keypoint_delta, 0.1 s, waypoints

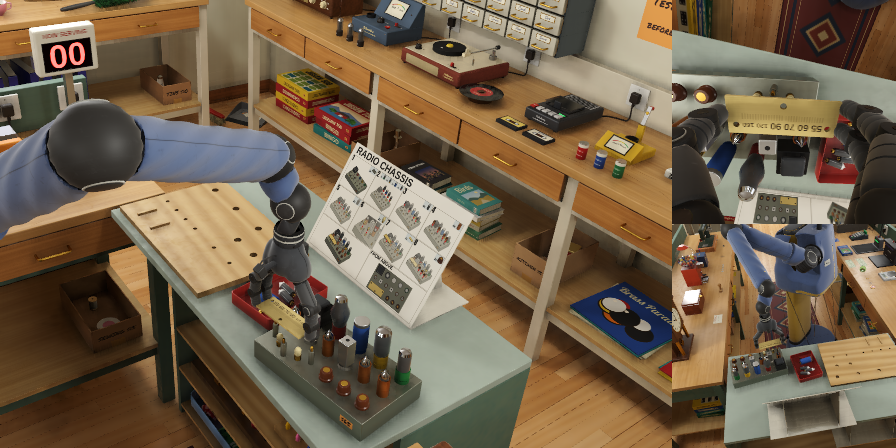R -41 984 1213, -1 100 0, -70 -1 71, 128, tips 0 -77 177, 15 73 178, -15 73 178. Base. Camera 1127, 3 53 85, 100 -6 0

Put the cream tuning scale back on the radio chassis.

R508509489492499508513503487t500508502i500493501m500494501 B500500499
